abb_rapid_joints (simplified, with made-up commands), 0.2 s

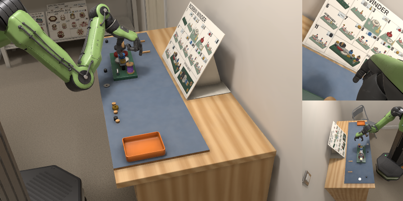R joints 17 29 120 -114 50, 479 -355 130, 0 -1 -100, 60 -80 1, 45, tips 15 7 121, 15 89 125, 6 43 74, -10 40 66. Torso joints 700. Base. Camera -562 -1234 780, 66 50 -55, 57 -82 -6
MoveAbsJ [17.1,29.4,120.4,-113.6,50.0], v10, fine, tool0;
g_MoveTo 44.6;
Set_thumb [14.9,6.7,121.1];
Set_index [15.3,89.1,125.1];
Set_middle [5.8,43.5,74.3];
Set_ring [-9.9,40.4,65.7];
Set_torso [700.3];
Set_base [0.0,0.0,0.0];

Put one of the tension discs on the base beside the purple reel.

MoveAbsJ [9.9,29.2,127.4,-113.7,52.3], v300, fine, tool0;
g_MoveTo 29.4;
Set_thumb [15.9,17.3,106.3];
Set_index [16.2,77.7,107.4];
Set_middle [5.9,43.5,74.2];
Set_ring [-9.9,40.2,65.5];
